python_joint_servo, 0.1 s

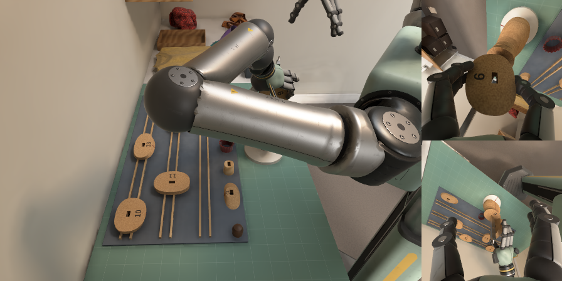R joints 167 35 -123 118 -81 60 -9, 369 -200 1254, -2 0 -100, -98 22 2, 126, tips 0 -76 145, 23 74 147, 0 74 147, -23 103 129. L joints 110 40 -93 132 -49 12 54, 390 -35 1084, 1 -60 -80, 75 54 -39, 74, tips 0 47 145, 23 -40 147, 0 -45 146, -23 -80 145. Torso joints 721. Base. Camera 85 694 1575, 45 -59 -67, -80 -60 0
right.servo_j([2.906, 0.611, -2.154, 2.067, -1.422, 1.049, -0.149])
right.gripper.move(0.126)
right.move_thumb(0.000, -0.076, 0.145)
right.move_index(0.023, 0.074, 0.147)
right.move_middle(0.000, 0.074, 0.147)
right.move_ring(-0.023, 0.103, 0.129)
left.servo_j([1.915, 0.700, -1.618, 2.298, -0.863, 0.218, 0.941])
left.gripper.move(0.074)
left.move_thumb(0.000, 0.047, 0.145)
left.move_index(0.023, -0.040, 0.147)
left.move_middle(0.000, -0.045, 0.146)
left.move_ring(-0.023, -0.080, 0.145)
torso.move(0.721)
base.move(0.000, 0.000, 0.000)

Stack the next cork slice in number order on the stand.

right.move_index(0.023, 0.073, 0.147)
right.move_ring(-0.023, 0.102, 0.129)
left.servo_j([1.931, 0.766, -1.617, 2.307, -0.897, 0.274, 0.895])
left.gripper.move(0.060)
left.move_thumb(0.000, 0.034, 0.144)
left.move_index(0.023, -0.029, 0.145)
left.move_middle(0.000, -0.030, 0.145)
left.move_ring(-0.023, -0.079, 0.145)
